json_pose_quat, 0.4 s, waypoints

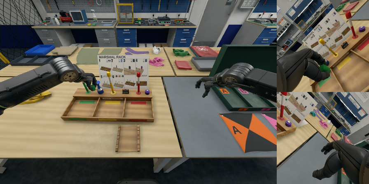R 536 -348 241, 0 0 -100, 100 1 0, 60, tips 12 3 104, 20 76 105, 5 75 105, -9 34 55, -18 32 50. L 557 253 251, 0 0 -100, -100 8 0, 17, tips 12 -22 104, 20 -49 105, 5 -53 105, -9 -36 47, -18 -35 43. Base. Head 0 45. Camera 135 -1 636, 71 0 -71, 0 -100 0
{"right": {"position": [0.536, -0.348, 0.241], "rotation": [0.002, -0.703, -0.712, -0.001], "gripper": 0.060, "thumb": [0.012, 0.003, 0.104], "index": [0.020, 0.076, 0.105], "middle": [0.005, 0.075, 0.105], "ring": [-0.009, 0.034, 0.055], "little": [-0.018, 0.032, 0.050]}, "left": {"position": [0.557, 0.253, 0.251], "rotation": [0.001, 0.679, -0.734, 0.001], "gripper": 0.017, "thumb": [0.012, -0.022, 0.104], "index": [0.020, -0.049, 0.105], "middle": [0.005, -0.053, 0.105], "ring": [-0.009, -0.036, 0.047], "little": [-0.018, -0.035, 0.043]}, "base": [0.000, 0.000, 0.000], "head": [-0.001, 0.786]}

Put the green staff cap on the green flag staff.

{"right": {"position": [0.536, -0.347, 0.241], "thumb": [0.013, 0.003, 0.104], "middle": [0.005, 0.076, 0.105]}, "left": {"position": [0.669, 0.377, 0.269], "rotation": [-0.002, 0.758, -0.652, 0.000], "gripper": 0.002, "thumb": [0.013, -0.036, 0.100], "index": [0.019, -0.043, 0.103], "middle": [0.005, -0.045, 0.102]}}
